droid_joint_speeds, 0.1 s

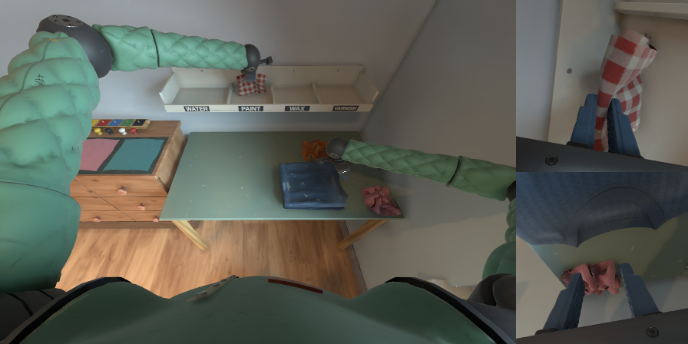R joints 60 60 -87 110 50 -97 -35, 660 -431 926, 0 -47 -88, 100 0 0, 41. L joints 99 21 -110 79 50 -53 -11, 1069 31 1224, 77 0 -64, -64 0 -77, 13. Torso joints 869. Base. Head 0 52. Camera 142 -4 1620, 61 0 -79, 0 -100 0

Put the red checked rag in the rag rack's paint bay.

[-0.01, 0.00, 0.00, -0.01, -0.01, 0.01, 0.00, 0.63, 0.04, 0.01, -0.09, 0.11, 0.12, -0.02, 0.04, 0.93, 0.006, 0.000, 0.000, 0.00, 0.00, 0.00]
